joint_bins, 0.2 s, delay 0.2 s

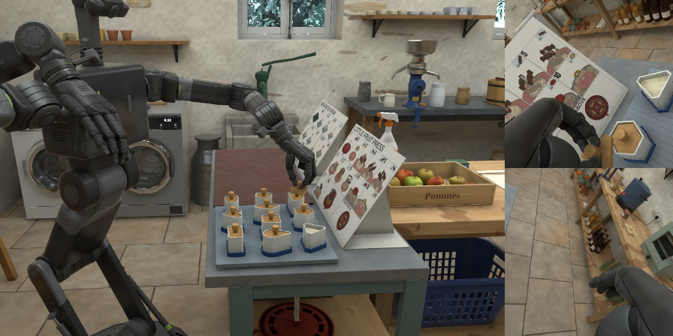R joints 138 84 -107 123 -93 84 -141, 371 -361 362, 0 0 -100, 100 0 0, 96, tips 15 -12 123, 21 106 124, 4 106 125, -13 107 122, -28 104 102. L joints 78 42 -84 93 48 -68 61, 578 197 145, 2 1 -100, -100 -6 -2, 10, tips 14 -34 124, 23 -58 125, 6 -59 125, -10 -43 56, -22 -42 51. Torso joints 380. Base. Camera 979 -925 587, -42 85 -32, 89 45 0

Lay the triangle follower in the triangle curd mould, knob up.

128 128 128 128 128 128 128 255 128 128 128 128 128 128 128 128 128 128 128 128 128 128 128 128 106 131 95 149 146 80 0 128 128 128 128 128 128 128 128 128 128 128 128 128 128 128 128 128 128 128
